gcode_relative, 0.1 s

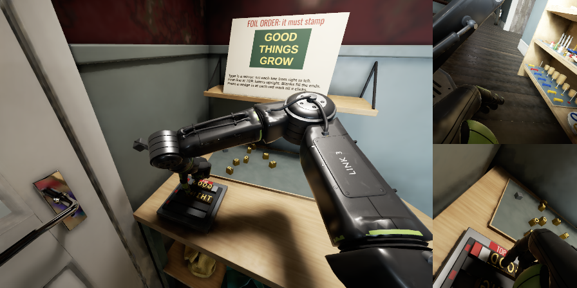R 484 -141 919, 1 1 -100, 62 -78 0, 22, tips 15 21 124, 16 72 126, 6 43 69, -10 41 60, -22 40 54. L -62 381 400, -65 51 -56, 66 75 -7, 96, tips 15 12 123, 21 -106 124, 4 -106 125, -13 -107 122, -28 -104 102. Base. Head -26 31. Camera 102 -38 1297, 77 -38 -51, -44 -90 0

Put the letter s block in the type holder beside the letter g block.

T1 G91 G1 X0.1 Y-27.2 Z1.9 A0.8 B-0.6 C-2.8 S21.0
T1 M100 (thumb) -0.1 1.1 0.0
T1 M100 (index) -1.0 -1.1 0.0
T1 M100 (middle) 0.0 -0.5 1.5
T1 M100 (ring) -1.0 0.2 1.8
T1 M100 (little) 0.2 -0.5 1.1
